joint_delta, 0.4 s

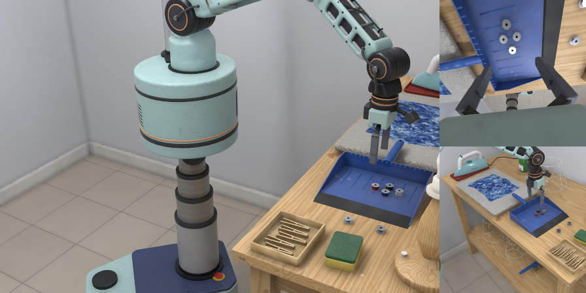R joints 51 62 -14 63 15 56 -22, 403 -599 115, 0 0 -100, -70 -72 0, 80. Torso joints 280. Camera -224 -1719 776, 17 87 -46, 98 -21 -4

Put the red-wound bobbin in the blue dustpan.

R499493499501498508501501
